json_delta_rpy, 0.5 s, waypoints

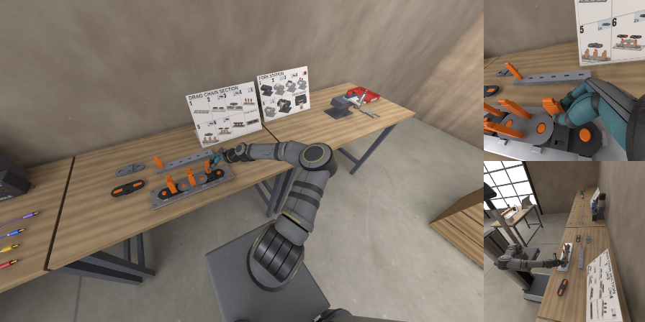R 542 50 68, -5 82 -57, 95 -13 -27, 7, tips 11 24 105, 17 40 105, 3 46 105. Base. Head -26 49. Camera 10 124 686, 60 -29 -75, -44 -90 0

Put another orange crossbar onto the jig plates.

{"arm": {"position": {"x": 0.0, "y": -1.5, "z": -5.5}, "rotation": {"roll": 0.9, "pitch": -0.4, "yaw": -1.9}, "grip": 0.00, "thumb": {"thumb_x": 2.3, "thumb_y": 5.9, "thumb_z": -1.0}, "index": {"index_x": 0.0, "index_y": -1.1, "index_z": 0.0}, "middle": {"middle_x": 0.0, "middle_y": -0.2, "middle_z": -0.2}}, "head": {"pan": 0.2, "tilt": 0.0}}
